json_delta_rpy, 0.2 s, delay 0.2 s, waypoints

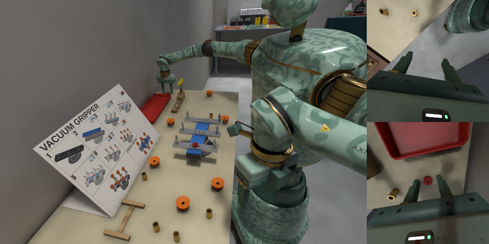R 484 -622 13, 0 -1 -100, 92 -38 0, 43. L 361 356 182, 0 -1 -100, -98 -22 0, 74. Base. Camera 545 597 566, -10 -83 -55, -98 17 -7

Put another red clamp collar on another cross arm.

{"right": {"position": {"x": 0.5, "y": -0.1, "z": 0.1}, "rotation": {"roll": 0.2, "pitch": -0.4, "yaw": -0.3}, "grip": 0.00}, "left": {"position": {"x": 0.1, "y": 0.2, "z": -0.1}, "rotation": {"roll": -0.2, "pitch": 0.3, "yaw": -0.1}}, "base": {"forward": 0.2, "left": -0.2, "turn_left": 0.1}}
